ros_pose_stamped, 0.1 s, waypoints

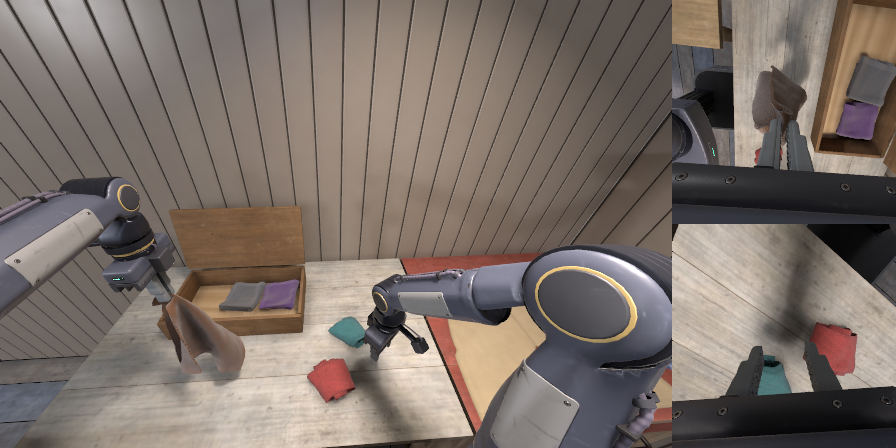R 361 -150 182, 0 0 -100, -64 77 0, 43. L 398 331 409, 0 -1 -100, 100 0 0, 6. Base. Camera 61 -6 796, 83 -6 -56, -8 -100 0
right_pose: {position: {x: 0.3615, y: -0.1503, z: 0.1821}, orientation: {x: 0.340, y: -0.940, z: -0.002, w: 0.000}}
right_gripper: {position: 0.0431}
left_pose: {position: {x: 0.3978, y: 0.3305, z: 0.4088}, orientation: {x: 0.707, y: 0.707, z: -0.001, w: 0.003}}
left_gripper: {position: 0.0060}
base: {forward: 0.0000, left: 0.0000, turn_left: 0.000}

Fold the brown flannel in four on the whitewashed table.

right_pose: {position: {x: 0.3616, y: -0.1504, z: 0.1821}, orientation: {x: 0.340, y: -0.940, z: -0.003, w: 0.000}}
left_pose: {position: {x: 0.3979, y: 0.3304, z: 0.4090}, orientation: {x: 0.708, y: 0.707, z: -0.001, w: 0.003}}
left_gripper: {position: 0.0070}
base: {forward: 0.0000, left: -0.0001, turn_left: 0.000}
